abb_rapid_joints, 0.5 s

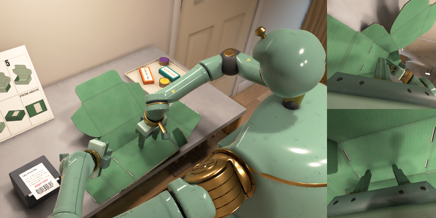R joints 89 2 -109 80 -125 81 58, 473 38 29, 14 0 -99, -4 100 0, 60. L joints 50 68 -65 107 120 -38 47, 473 217 95, 36 -74 -58, 25 -52 82, 0. Torso joints 362. Base. Camera -131 626 954, 50 -55 -67, -68 -73 8
T_ROB_R: MoveAbsJ [89.4,1.6,-109.4,79.8,-124.9,80.8,57.7], vmax, fine, tool0;
T_ROB_R: g_MoveTo 59.8;
T_ROB_L: MoveAbsJ [49.9,68.0,-65.4,107.5,120.4,-37.8,46.7], vmax, fine, tool0;
T_ROB_L: g_MoveTo 0.0;
Set_torso [361.8];
Set_base [0.0,0.0,0.0];

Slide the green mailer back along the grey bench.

T_ROB_R: MoveAbsJ [88.8,-1.2,-109.1,75.6,-124.1,81.0,55.9], vmax, fine, tool0;
T_ROB_L: MoveAbsJ [49.8,68.0,-65.3,107.4,120.6,-37.8,46.5], vmax, fine, tool0;
Set_base [0.2,0.0,0.0];
